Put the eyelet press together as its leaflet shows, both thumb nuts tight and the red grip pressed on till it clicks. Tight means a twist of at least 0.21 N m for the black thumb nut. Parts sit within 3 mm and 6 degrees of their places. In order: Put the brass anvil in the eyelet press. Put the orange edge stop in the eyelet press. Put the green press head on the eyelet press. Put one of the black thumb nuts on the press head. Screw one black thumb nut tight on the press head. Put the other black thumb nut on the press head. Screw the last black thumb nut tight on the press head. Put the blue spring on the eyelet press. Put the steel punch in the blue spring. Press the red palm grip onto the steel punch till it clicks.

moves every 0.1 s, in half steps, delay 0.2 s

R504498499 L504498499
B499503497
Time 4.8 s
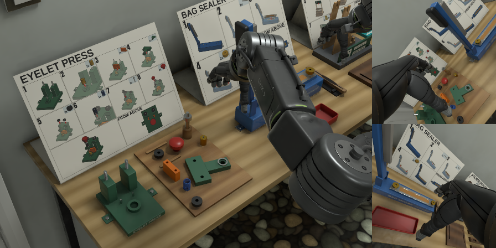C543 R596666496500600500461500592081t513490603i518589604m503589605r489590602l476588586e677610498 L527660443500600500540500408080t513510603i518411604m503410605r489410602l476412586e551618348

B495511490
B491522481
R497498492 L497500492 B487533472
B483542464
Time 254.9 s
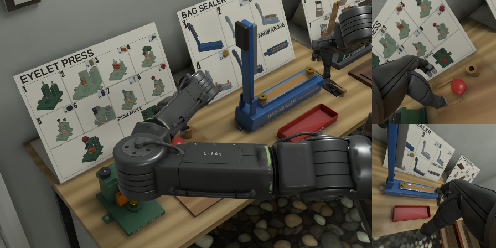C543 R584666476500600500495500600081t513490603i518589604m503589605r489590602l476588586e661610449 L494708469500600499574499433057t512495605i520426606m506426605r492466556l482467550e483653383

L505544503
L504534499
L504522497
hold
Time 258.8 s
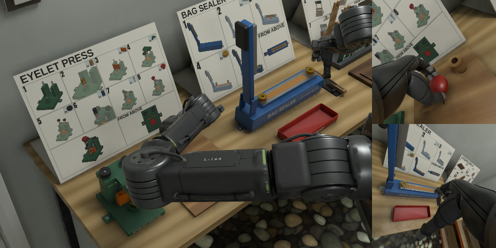C543 R584666476500600500495500600081t513490603i518589604m503589605r489590602l476588586e661610449 L496726472500600500574500433034t512486604i519438605m505439605r492466552l482466547e486665387

L499432494
L496428489
L492430479i499517496r499499498l500499498
L486434470
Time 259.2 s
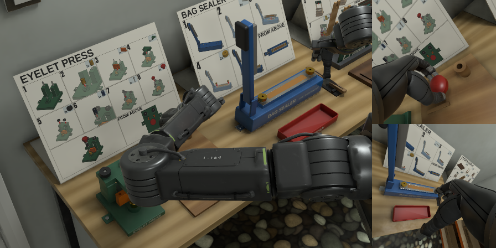C543 R584666476500600500495500600081t513490603i518589604m503589605r489590602l476588586e661610449 L495718472500600500574500433034t512486604i519438605m505439605r492466549l482466545e485661386

L485438462
L482442459
L481446453r500499499
L481448451
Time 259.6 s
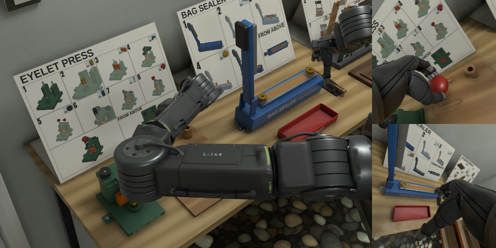C543 R584666476500600500495500600081t513490603i518589604m503589605r489590602l476588586e661610449 L493707468500600500574500433034t512486604i521439605m505439605r491465548l482465543e483652382

L479450449t503470491i497515496m500514495
L476452447t503468490i497516496m500515495
L474454446t503467489i497517495m500516494r500499500
L475456442
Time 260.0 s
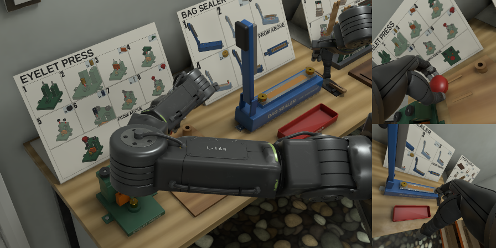C543 R584666476500600500495500600081t513490603i518589604m503589605r489590602l476588586e661610449 L490699460500600500574500433034t512486604i521439605m505439605r491464547l482465543e482638374

L475460442498500500500e524432445
L477462441
L475466442
L475468440
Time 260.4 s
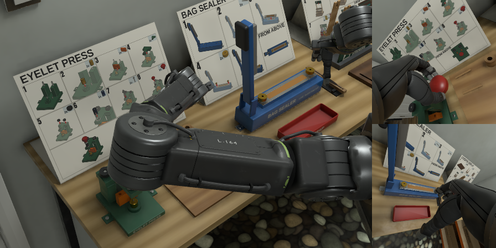C543 R584666476500600500495500600081t513490603i518589604m503589605r489590602l476588586e661610449 L485692451500600500574500433034t512486604i519438605m505440605r492464547l482465543e486623365

L472472436
L470476434498500502500
L469482432
L468488435
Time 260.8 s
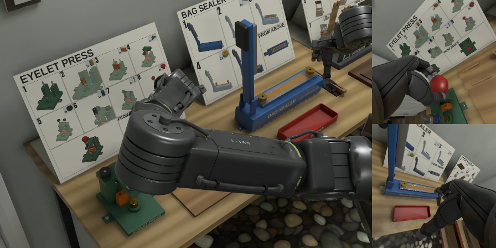C543 R584666476500600500495500600081t513490603i518589604m503589605r489590602l476588586e661610449 L481687441499600500574500433034t512486604i519438605m505440605r492464547l482465543e491614355

L468494435
L470500434
L473510440
L479518451
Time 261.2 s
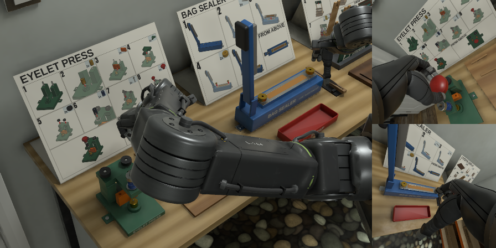C543 R584666476500600500495500600081t513490603i518589604m503589605r489590602l476588586e661610449 L475684430499600499574501432034t512486604i519438605m505440605r492464547l482465543e498608346

L486524468
L492526481
L497520492
L499512496
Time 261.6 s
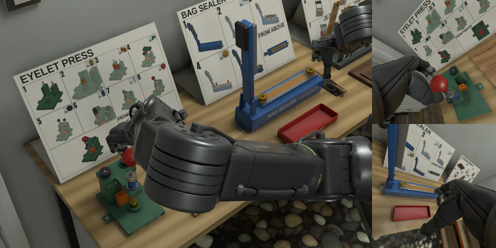C543 R584666476500600500495500600081t513490603i518589604m503589605r489590602l476588586e661610449 L471687422499600499574501433034t512486604i519438605m505440605r492464547l482465543e502606341

L502504498
hold
hold
L504498497
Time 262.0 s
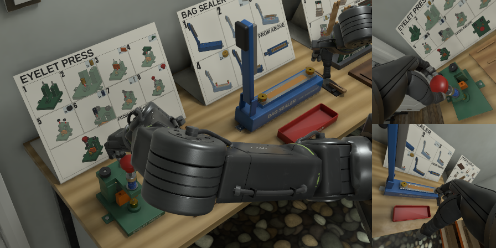C543 R584666476500600500495500600081t513490603i518589604m503589605r489590602l476588586e661610449 L470690421499600499574500433034t512486604i519438605m505440605r492464547l482465543e501608342

L503500495502500498500
L503502493
L503502493
Lt502467489
hold
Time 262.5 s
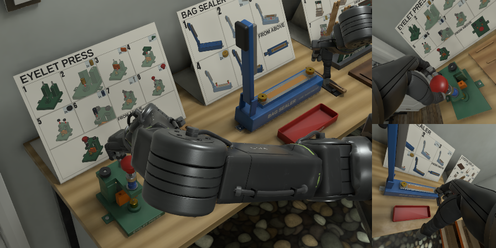C543 R584666476500600500495500600081t513490603i518589604m503589605r489590602l476588586e661610449 L470691421500600500574500433034t512486604i519438605m505440605r492464547l482465543e501608341

hold
L502502498
L502504500
L502504500
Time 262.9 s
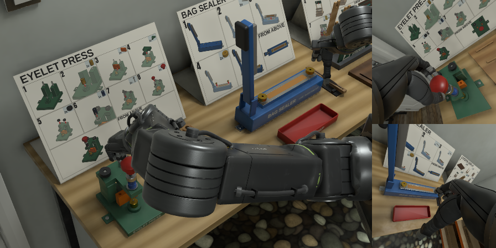C543 R584666476500600500495500600081t513490603i518589604m503589605r489590602l476588586e661610449 L470691420500600500574500433033t512486604i519439605m505439605r492464547l482465543e501608341

L502504498
L502506498
hold
L502506500
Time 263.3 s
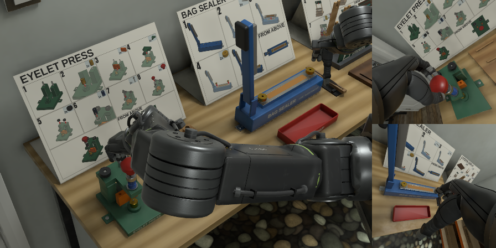C543 R584666476500600500495500600081t513490603i518589604m503589605r489590602l476588586e661610449 L470691420500600500574500433033t511486604i519439605m505440605r492464547l482465543e500608341

hold
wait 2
L502502500
hold
L502500498
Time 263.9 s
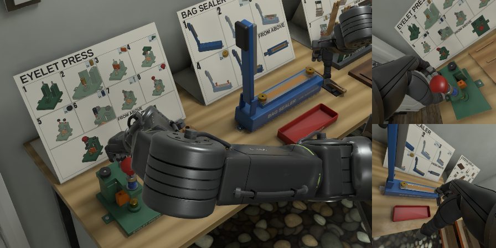C543 R584666476500600500495500600081t513490603i518589604m503589605r489590602l476588586e661610449 L470692420499600500574500433033t511486604i519439605m505440604r492464547l482465543e500609341

L502500498
L500500500
hold
hold
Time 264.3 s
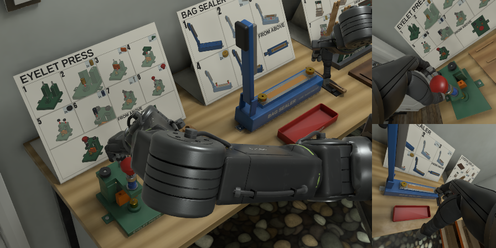C543 R584666476500600500495500600081t513490603i518589604m503589605r489590602l476588586e661610449 L470691421500600500574500433033t511486604i519439605m505440605r492464547l482465543e500608341

hold
hold
L504498497
hold
L504496499
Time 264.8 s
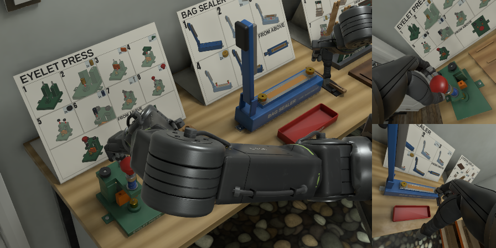C543 R584666476500600500495500600081t513490603i518589604m503589605r489590602l476588586e661610449 L470691421500600500574500433033t511486604i519439605m505440605r492464547l482465543e500608342

L502494500
hold
hold
hold
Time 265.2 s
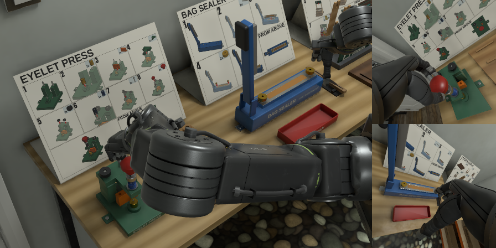C543 R584666476500600500495500600081t513490603i518589604m503589605r489590602l476588586e661610449 L470691421500600500574500433033t511486604i519439605m505440605r492464547l482465543e500608341

hold
L504500497
hold
L504500497
hold
Lt505467489
hold
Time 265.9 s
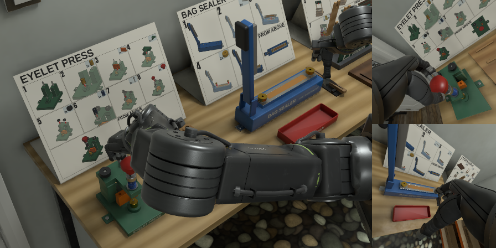C543 R584666476500600500495500600081t513490603i518589604m503589605r489590602l476588586e661610449 L470691421500600500574500433033t511486604i519439605m505440605r492464547l482465543e500608341

hold
L502500498
L502502498
L504504497
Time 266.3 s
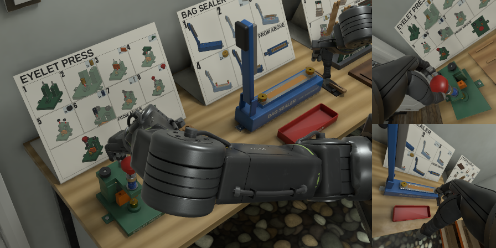C543 R584666476500600500495500600081t513490603i518589604m503589605r489590602l476588586e661610449 L470691421500600500574500433033t513486604i519439605m505440604r492464547l482465543e500608341

hold
L504502497
L502502498
Lt502467489
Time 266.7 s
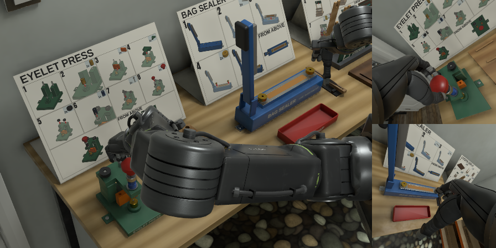C543 R584666476500600500495500600081t513490603i518589604m503589605r489590602l476588586e661610449 L470692421500600500574500433033t513486604i519439605m505440604r492464547l482465543e500609341

hold
hold
L502502500
L502504500
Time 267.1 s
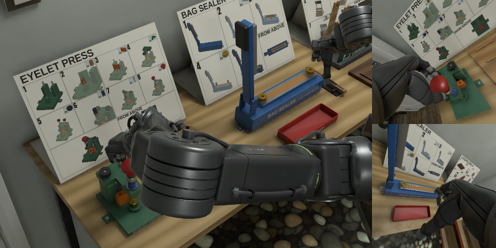C543 R584666476500600500495500600081t513490603i518589604m503589605r489590602l476588586e661610449 L470692421500600500574500433033t512486604i519439605m505440605r492464547l482465543e500609341

L502506500
L502506500
L502506498
L502506498
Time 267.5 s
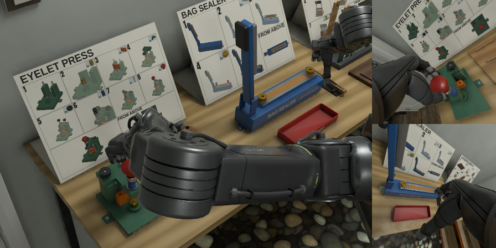C543 R584666476500600500495500600081t513490603i518589604m503589605r489590602l476588586e661610449 L470693421500600500574500433033t512486604i519439605m505440605r492464547l482465543e499609342

hold
hold
hold
L502504498
L502506498
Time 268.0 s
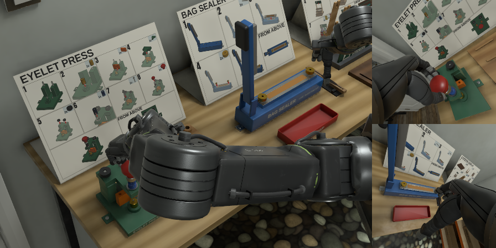C543 R584666476500600500495500600081t513490603i518589604m503589605r489590602l476588586e661610449 L470694421500600500574500433033t512486604i519439605m505440604r492464547l482465543e499610342

L502508498
L502510500
hold
hold
hold
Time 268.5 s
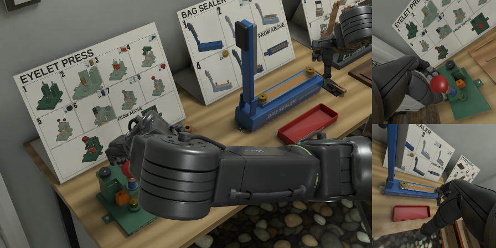C543 R584666476500600500495500600081t513490603i518589604m503589605r489590602l476588586e661610449 L470695421499600500574500433033t512486604i519439605m505440604r492464547l482465543e499611342

L502512498
L502516498
hold
L502516498
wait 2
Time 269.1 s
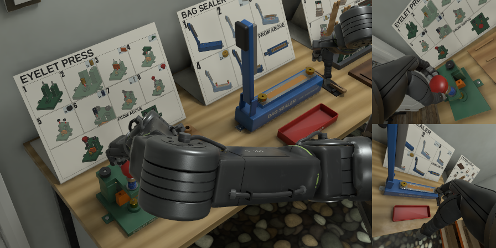C543 R585666476500600500495500600081t513490603i518589604m503589605r489590602l476588586e661610449 L470695421499600500574501433033t512486604i519439605m504440604r492464547l482465543e498611342

L502512498
L502506498
L502504498
L504500497
L504496497
L504494497
hold
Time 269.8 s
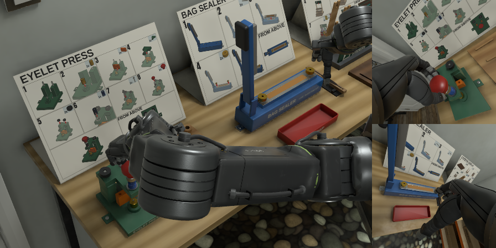C543 R584666476500600500495500600081t513490603i518589604m503589605r489590602l476588586e661610449 L470695421500600500574500433033t512486604i519439605m505440604r492464547l482465543e499611342

hold
hold
hold
hold
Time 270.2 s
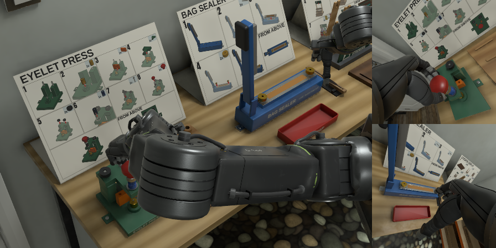C543 R584666476500600500495500600081t513490603i518589604m503589605r489590602l476588586e661610449 L470694421500600500574500433033t512486604i519439605m505440604r492464547l482465543e499610342

L502496498
L502494498
hold
L502494498
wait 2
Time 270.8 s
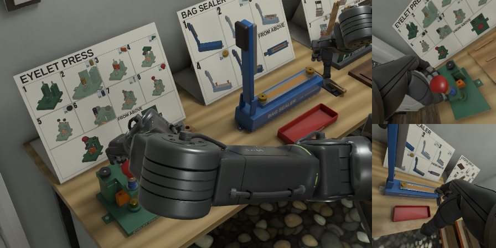C543 R584666476500600500495500600081t513490603i518589604m503589605r489590602l476588586e661610449 L470694421500600500574500433033t512486604i519439605m505440604r492464547l482465543e499610342

hold
L502502498
L504506497
hold
hold
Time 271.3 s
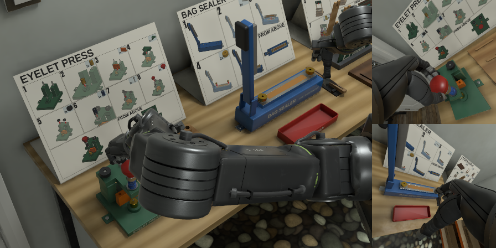C543 R584666476500600500495500600081t513490603i518589604m503589605r489590602l476588586e661610449 L470694421500600500574500433033t512486604i519439605m505440604r492464547l482465543e499610342

hold
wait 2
Lt502482497i500508499m500508498
Lt501500500i500501500m500501500
Lt500501500i500499500m500499500
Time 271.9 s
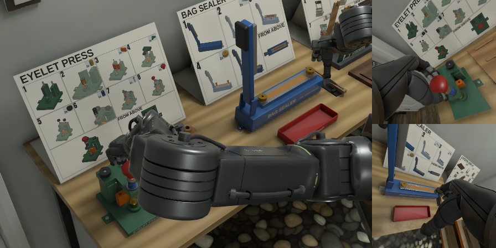C543 R584666476500600500495500600081t513490603i518589604m503589605r489590602l476588586e661610449 L470695421500600500574500433034t512486604i519439605m505440604r492464547l482465543e499610342

Lt500501500i499498500m500498500
L502500500t500501500i499498500m500498500
Lt500502500i500497500m500498500
Lt500507499i500492500m500491500r500502502l500500502
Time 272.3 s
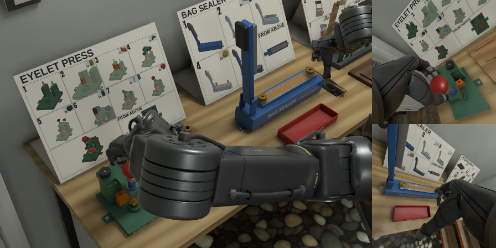C543 R584666476500600500495500600081t513490603i518589604m503589605r489590602l476588586e661610449 L470695421500600500574500433038t512489604i519437605m504438605r492464547l482465543e499610342

Lt500509500i501488500m500487500r500501502l500501502
Lt501507500i501491500r500502506l501502505
Lm501494500r500500504l500501503
Lt501500500r500501502
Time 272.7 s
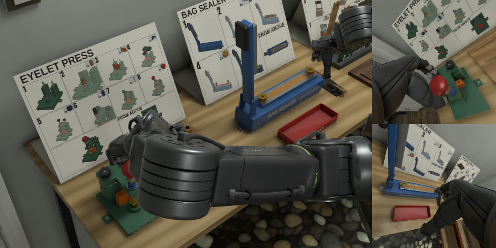C543 R584666476500600500495500600081t513490603i518589604m503589605r489590602l476588586e661610449 L470695421500600500574500433055t512496604i519427605m505428605r492465549l482466544e499610342

Lr500500502l500500501
Ll500500501
hold
Lr500500502l500500501
Ll501500502
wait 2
L502484498i500499500
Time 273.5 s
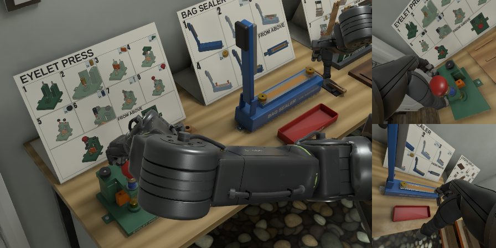C543 R584666476500600500495500600081t513490603i518589604m503589605r489590602l476588586e661610449 L470695421500600500574500433059t513497604i520425605m505424605r492466555l482467549e499610342

L502470498t500501500i500498500m500499500
L502448498
L504432499t500502500i500498500m500498500
L511422504
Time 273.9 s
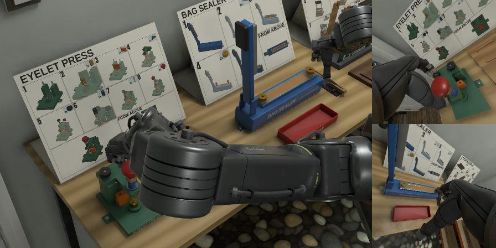C543 R584666476500600500495500600081t513490603i518589604m503589605r489590602l476588586e661610449 L470692421500600500574500433060t513497604i520424605m505424605r492466555l483467550e500609342

L518420509t500502500i500498500m500498500e526474487
L525424514t500502500m500498500e514502477
L531430517t500502500i500498500m500498500e499526472
L533442516t500502500e491536475
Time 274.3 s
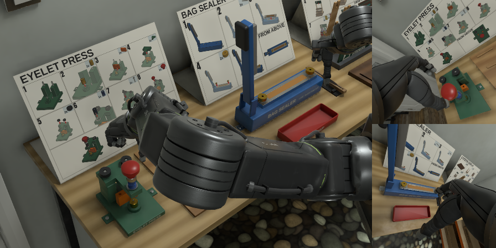C543 R584666476500600500495500600081t513490603i518589604m503589605r489590602l476588586e661610449 L472679422499600500574500433064t513499604i520422605m506422605r492466555l483467550e505602340

L533452514t500502500i500498500m500498500e487536482
L528462511
L524470508
hold
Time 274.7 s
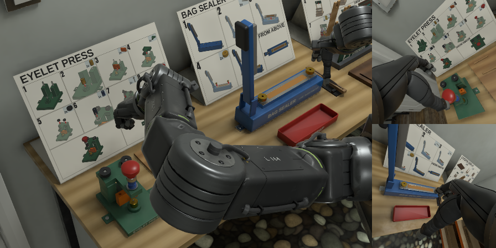C543 R584666476500600500495500600081t513490603i518589604m503589605r489590602l476588586e661610449 L477670425500600500574500433069t513502604i520420605m506420605r492466555l483467550e505607336

hold
hold
hold
hold
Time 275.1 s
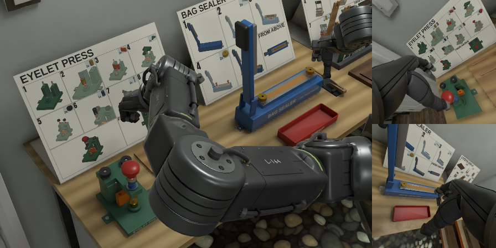C543 R584666476500600500495500600081t513490603i518589604m503589605r489590602l476588586e661610449 L479667426500600500574500433070t513502604i520419605m506419605r492466555l483467550e504608336

hold
hold
hold
hold
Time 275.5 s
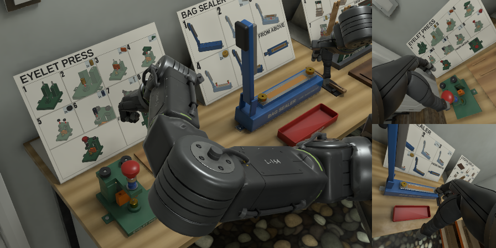C543 R584666476500600500495500600081t513490603i518589604m503589605r489590602l476588586e661610449 L479667426500600500574500433070t513502604i520419605m506419605r492466555l483467550e504608336

hold
hold
hold
hold
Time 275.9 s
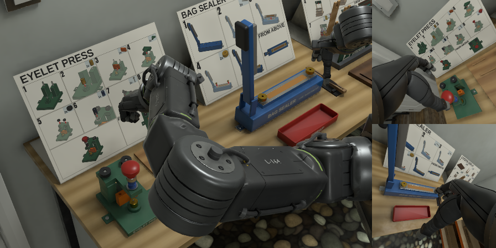C543 R584666476500600500495500600081t513490603i518589604m503589605r489590602l476588586e661610449 L479667426500600500574500433070t513502604i520419605m506419605r492466555l483467550e504608336

done
